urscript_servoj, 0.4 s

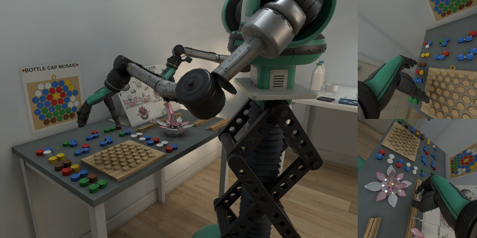R joints -23 44 21 121 60 -78 -29, 328 -361 164, -15 -13 -98, 79 58 -20, 10, tips 15 29 125, 15 65 126, 6 43 74, -10 40 66, -21 39 59. L joints 45 15 -56 85 14 -76 53, 549 14 166, 0 0 -100, -100 0 0, 96, tips 15 12 123, 21 -106 124, 4 -106 125, -13 -107 122, -28 -104 102. Torso joints 356. Base. Camera 279 882 476, 0 -95 -32, -100 0 1
servoj([-0.4058, 0.7614, 0.3670, 2.1094, 1.0472, -1.3597, -0.5040]) # right
rq_move(229) # right
set_thumb([0.015, 0.029, 0.125]) # right
set_index([0.015, 0.065, 0.126]) # right
set_middle([0.006, 0.043, 0.074]) # right
set_ring([-0.010, 0.040, 0.066]) # right
set_little([-0.021, 0.039, 0.059]) # right
servoj([0.7790, 0.2647, -0.9768, 1.4865, 0.2427, -1.3318, 0.9236]) # left
rq_move(0) # left
set_thumb([0.015, 0.012, 0.123]) # left
set_index([0.021, -0.106, 0.124]) # left
set_middle([0.004, -0.106, 0.125]) # left
set_ring([-0.013, -0.107, 0.122]) # left
set_little([-0.028, -0.104, 0.102]) # left
set_torso([0.356])
set_base([0.000, 0.000, 0.0000])

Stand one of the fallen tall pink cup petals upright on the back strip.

servoj([-0.4050, 0.6716, 0.4744, 2.0454, 0.8369, -1.3371, -0.1401]) # right
set_thumb([0.014, 0.030, 0.125]) # right
set_index([0.015, 0.064, 0.126]) # right
set_middle([0.006, 0.044, 0.074]) # right
set_base([0.000, 0.000, -0.0003])
